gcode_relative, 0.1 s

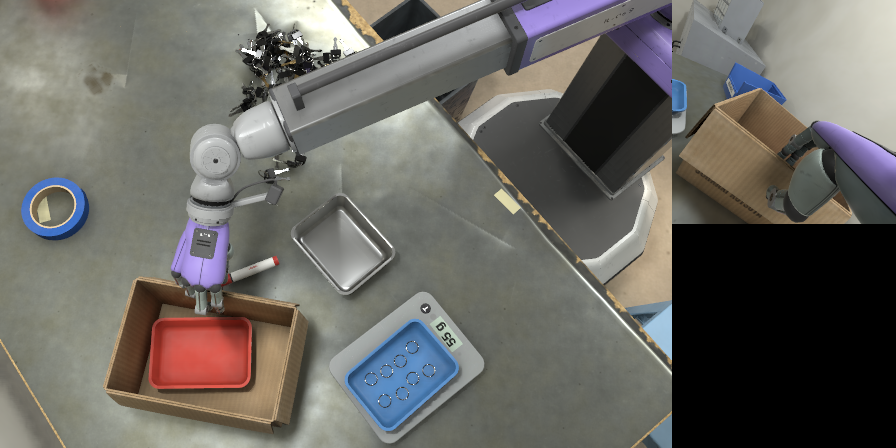R 903 -85 157, 17 15 -97, 72 65 23, 33, tips 15 23 122, 24 72 123, 6 72 123, -9 31 79, -18 32 70. Camera 913 213 1196, -20 -25 -95, -80 60 1

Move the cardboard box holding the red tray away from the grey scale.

G91 G1 X0.0 Y0.0 Z0.0 A0.0 B0.0 C0.0 S32.5
M100 (thumb) 0.0 2.1 0.0
M100 (index) 0.0 -2.5 0.0
M100 (middle) 0.0 -1.5 0.0
